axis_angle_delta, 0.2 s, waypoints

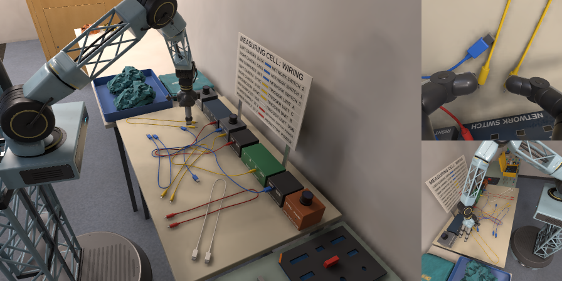R 601 419 48, 1 0 -100, 10 100 0, 31, tips 0 -28 158, 30 125 157, 0 26 160, -30 125 157. Base. Camera 413 -843 909, 19 76 -62, 97 -23 1

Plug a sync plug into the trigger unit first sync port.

position: -0.2 -0.4 -2.2; rotation: 0.10 0.01 0.99 5.9; gripper: 2.1; thumb: 0.0 0.6 0.0; index: 0.0 -0.1 0.0; middle: 0.0 -0.5 0.0; ring: 0.0 0.0 0.0
base: 0.0 0.0 0.0
